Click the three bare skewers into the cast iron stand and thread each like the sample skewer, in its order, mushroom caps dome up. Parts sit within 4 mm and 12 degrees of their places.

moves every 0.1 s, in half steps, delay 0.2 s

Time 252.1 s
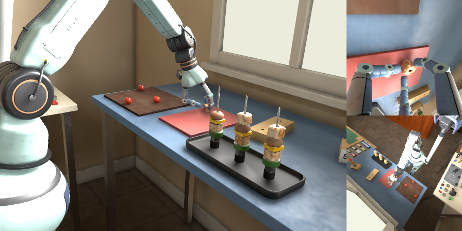C520 R530590523538592504592462509038t500484633i528516647m472516647e459482469

hold
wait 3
Ri498498501m503499501
hold
hold
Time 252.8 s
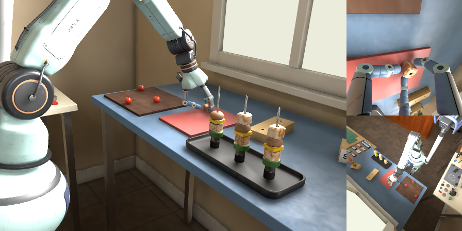C520 R531591523538592504592462509037t500484633i527516647m472516647e459482469

R500502500i497498500m504498500
Ri496498500m504497500
Ri496498500m504497499
Ri496498500m504497499
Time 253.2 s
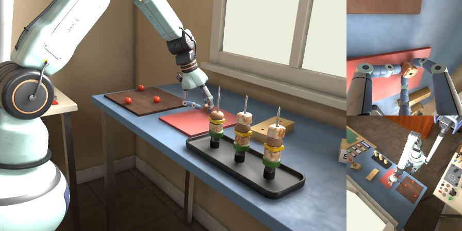C520 R531591523538592504592462509033t500484633i525514647m476514648e459482469

Ri496498499m504498499
Ri495498499m505498499
Ri494498498
Ri493498498m506499499
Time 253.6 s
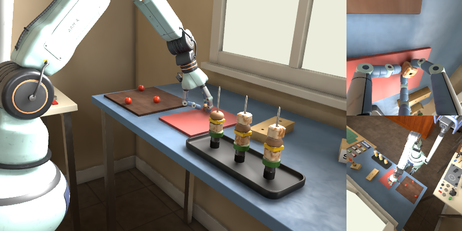C520 R531591523538592504592462509027t500484633i522512648m479511647e459482469

Rm506499498
R500496500i493499498m507499498
R500472496500496500500i493500498m508500498
R501448485500490500500
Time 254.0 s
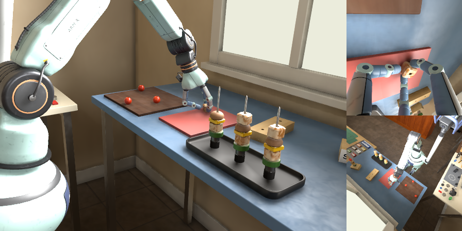C520 R531591523538592504592462509026t500484633i521511647m479511647e459482469

R500438458500486500500
R500436431500484500500
R498440417500482500500
R498444412500482500500
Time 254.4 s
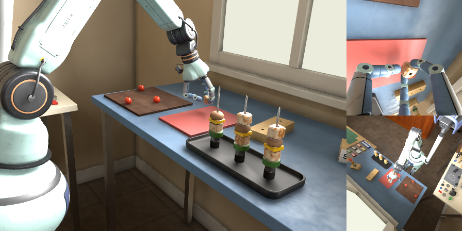C520 R531580517538592507591461517026t500484633i521512647m480512648e456477463

R500444413499484502500
R500444413499484502500
R498446412499484502500
R498446412498482499500
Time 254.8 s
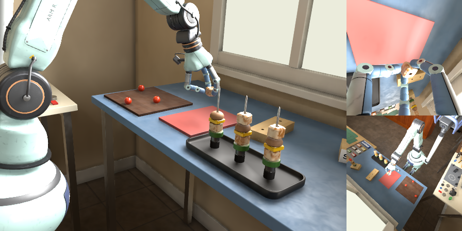C520 R530568498537592512588461528026t500484633i521512647m480512648e447467449

R500444413498482499500
R500444413499484502500
R501444411499484502500
R500446413497482501500
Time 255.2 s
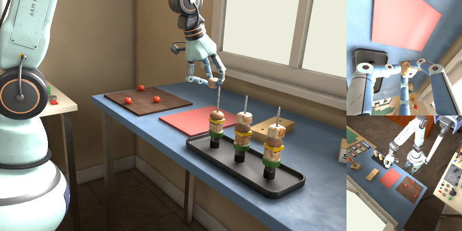C520 R530554476535592518583461541026t500484633i521512647m480512648e434461438

R500446413497482501500
R501450416498484499500
R501468425498488499500
R500486440499494502500
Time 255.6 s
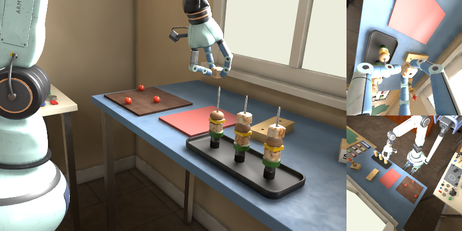C520 R530542458532592522576461551026t500484633i521512647m480512648e427460435

R501500461499498502500
R501506476
R499506488
R500502496
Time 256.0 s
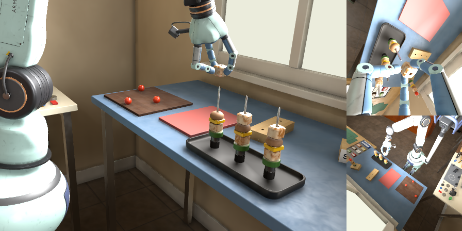C520 R530541448531592523575461554026t500484633i521512647m480512648e427460435

hold
hold
hold
R500514500500506500500
R501528503500510500500
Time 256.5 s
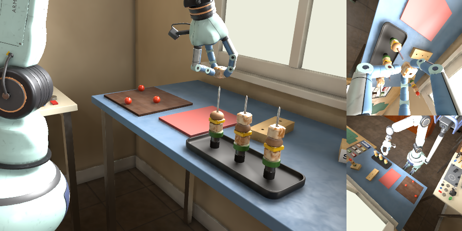C520 R530541447531592523575461554026t500484633i521512647m480512648e427460435

R501528503500508500500
R499522502500504500500
R498518499
R498520499
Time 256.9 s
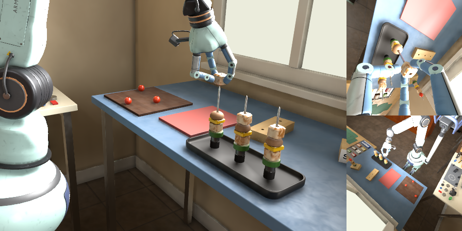C520 R530546448532592521578462550026t500484633i521512647m480512648e428460435

R500528500
R500536500
R500552500
R500562500
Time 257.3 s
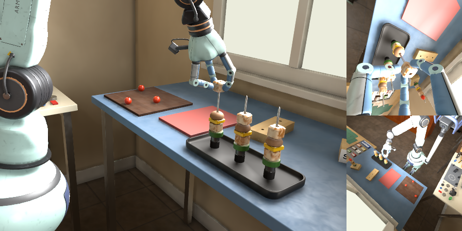C520 R530552448532592521578462550026t500484633i521512647m480512648e429460435

R500556500
R500538500
R498520499
hold
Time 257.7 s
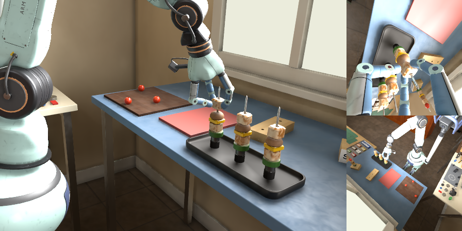C520 R530563448532592521578462550026t500484633i521512647m480512648e435461435

hold
hold
Ri503502500m497502500
hold
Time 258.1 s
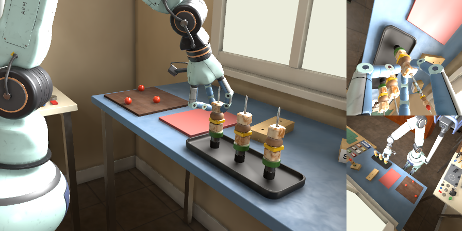C520 R530565448532592521578461550026t500484633i521512647m480512648e436461435

hold
Ri503502500m497502500
Ri501501500m498501500
Rm499500499
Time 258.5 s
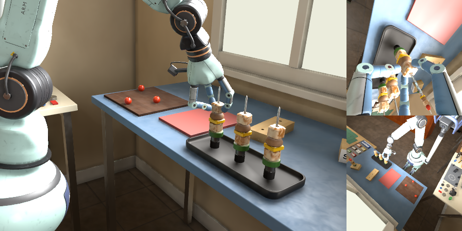C520 R530565448532592521578461550032t500484633i524514647m476514648e436461435

Ri500500499
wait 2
R477490487t500485504i504502487m496502487
R454480480t500481503
R441482507496500503500
R443494548495500506500
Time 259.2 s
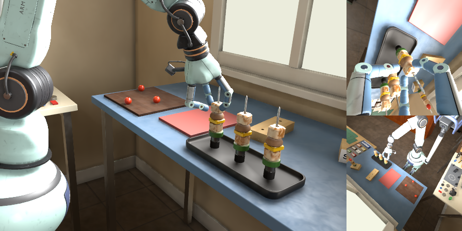C520 R525563445533592521578461549041t500472636i525514637m475514637e430460435

R455506578493498510500t500498500
R464514592493498510500t500501498
R469516596495498511500t500501500i498499499m502499499
R471516597495498511500t500502498i500501500m500500499
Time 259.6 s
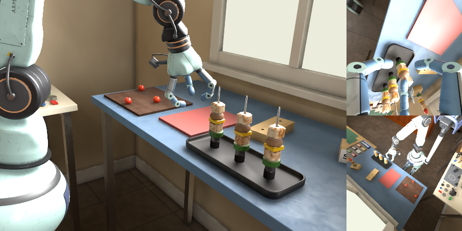C520 R514564460527595516579468552050t500465636i528516634m472516634e424459435

R470516599495498511500m499500500
R470518599496498509500i501501500m499501500
R471518597496498509500i501500500
R470516599495498511500
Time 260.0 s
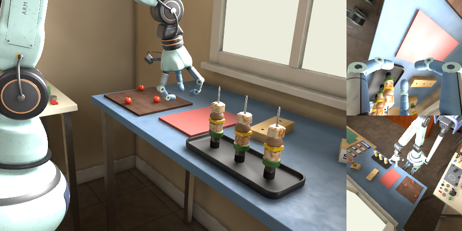C520 R508567479521597512581476554049t500467634i528516634m472516633e429460436

R470516599495496511500
R471516597497498510500
R469516596497498510500
R468518598495498511500
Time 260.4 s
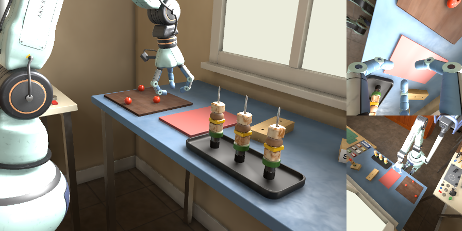C520 R501570500514599508581484556049t500467634i528516633m472516633e437463444

R471518597495498511500
R471518597496498509500
R471516597496498509500
R472516595496498509500
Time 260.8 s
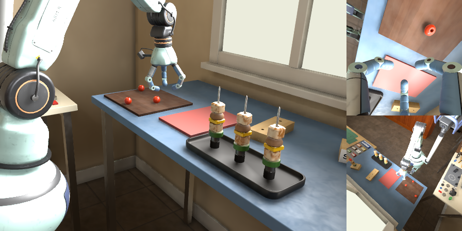C520 R494574521506600503582493557049t500467634i528516633m472516633e444469456

R475516579497498507500
R478514558
R484508537501500503500
R490504522
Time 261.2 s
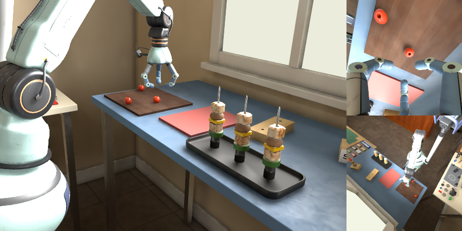C520 R488578541501600499581500559049t500467634i528516633m472516633e449478473

R497502510
hold
R500500500
hold
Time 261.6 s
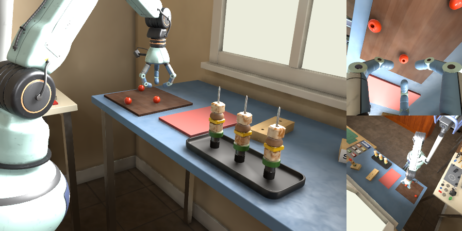C520 R486578544500600500581500559049t500467634i528516633m472516633e449480475

hold
R501520498
R501542498
R500550500
R500546500501500498500
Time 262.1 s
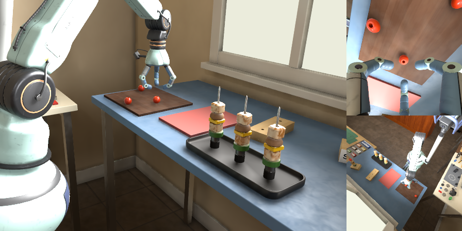C520 R486583544500600500581500559049t500467634i528516633m472516633e450481476

R500538500
R500530500
R501524498
R503516499
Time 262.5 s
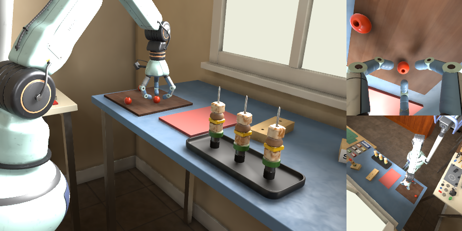C520 R486591544501600500581500559049t500467634i528516633m472516633e451483478

R500508500
hold
hold
hold
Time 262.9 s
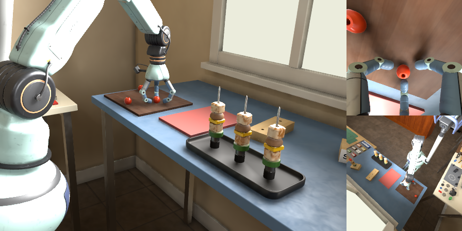C520 R486594544501600500581499559049t500467634i528516633m472516633e452484479

hold
Rt500505499i496498499m504497499
hold
Ri496498499
Ri495497500m505497500
Rt500507500
Ri496497500m504498500
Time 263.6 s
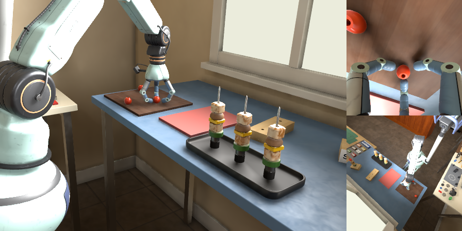C520 R486594544501600500581499559041t500472633i525515633m475514633e452484479

Rt500505500i495497500m505498500
Rt500503500i495497500m505498500
Rt500502500i495498500m504497500
Rt500503500i495497500m504497500
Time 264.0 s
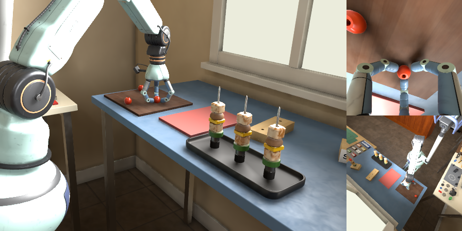C520 R486594544501600500581499559028t500478633i519511633m481511633e452484479

Rt500500499i498499499m502499499
Rt500502497i495497496m505497496
Rt500505496i492495494m509495494
Ri491495494m509495494
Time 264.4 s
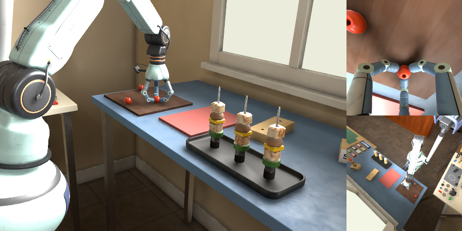C520 R486594544501600500581499559024t500479633i517510633m483510633e452484479

Ri492496495
R504484497
R506458492
R518446473m507496496
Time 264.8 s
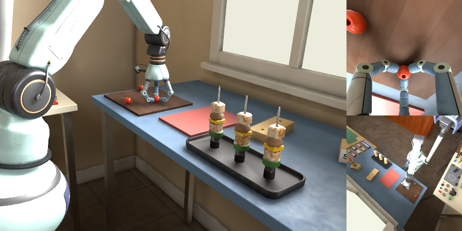C520 R487592544501600500581499559022t500480632i516508632m484509632e452484479

R538450445
R552458425
R557462419
R557464419
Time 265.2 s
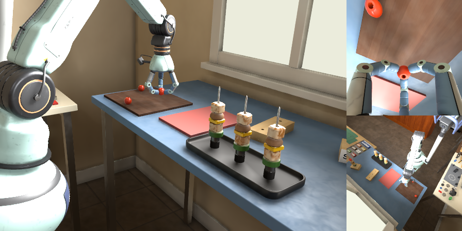C520 R492583536501600500581499559022t500480632i516508632m484509632e451479473

R556466416
R555466418
R557464419
R558464417
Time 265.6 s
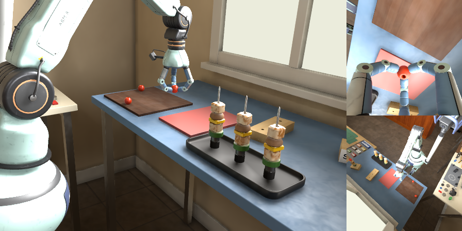C520 R507574515501600501581499559022t500480632i516508632m484509632e451473459

R557466419
R557466419
R556466421
R557466419
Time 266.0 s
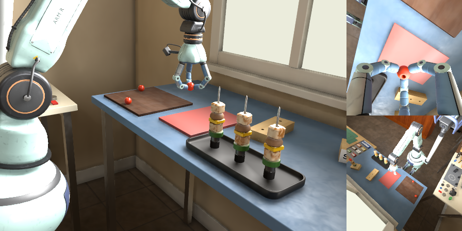C520 R519566497501600501581499559022t500480632i516508632m484509632e452471452

R558466417
R557466419
R557466419
R557466419
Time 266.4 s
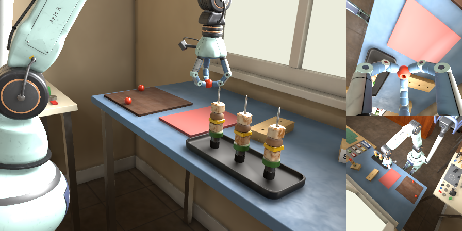C520 R532558479501600501581499559022t500480632i516508632m484509632e455471447

R556466416
R553468414499500502500
R551472413
R546476409
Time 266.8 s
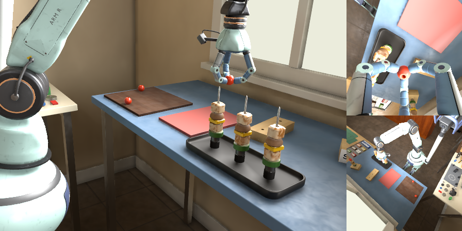C520 R543552463500600501581499559022t500480632i516508632m484509632e459472443

R542480405
R535484404
R533488400
R529492399
